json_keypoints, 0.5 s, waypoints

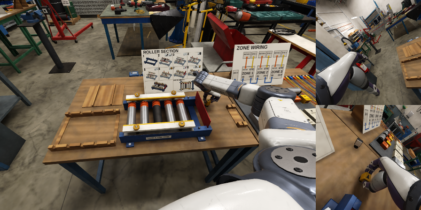R 526 -610 46, 0 0 -100, -20 -98 0, 26, tips 15 26 124, 23 68 125, 6 66 125, -10 40 66, -21 39 60. L 441 395 484, 42 0 -91, -91 0 -42, 96, tips 15 12 123, 21 -106 124, 4 -106 125, -13 -107 122, -28 -104 102. Base. Camera 121 -36 659, 61 -31 -72, -45 -89 0
{"right": {"points": [526.4, -609.3, 166.5, 531.0, -587.1, 46.4, 522.0, -632.2, 46.5], "thumb": [15.2, 26.0, 124.2], "index": [23.4, 67.7, 125.1], "middle": [6.1, 66.3, 125.3], "ring": [-9.9, 40.1, 65.8], "little": [-21.0, 38.7, 60.0]}, "left": {"points": [390.2, 395.6, 593.2, 388.3, 395.5, 460.0, 493.5, 395.4, 509.0], "thumb": [15.0, 12.0, 123.1], "index": [21.1, -105.7, 124.2], "middle": [4.0, -106.2, 125.3], "ring": [-12.6, -106.9, 121.5], "little": [-28.2, -104.4, 102.2]}, "base": [0.0, 0.0, 0.000]}

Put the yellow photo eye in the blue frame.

{"right": {"points": [526.4, -609.3, 166.5, 529.3, -595.6, 46.4, 523.7, -623.7, 46.5], "thumb": [15.8, 32.6, 123.0], "index": [23.5, 63.6, 124.8], "middle": [6.2, 61.0, 124.3], "ring": [-9.9, 40.0, 65.5], "little": [-20.9, 39.2, 58.9]}}
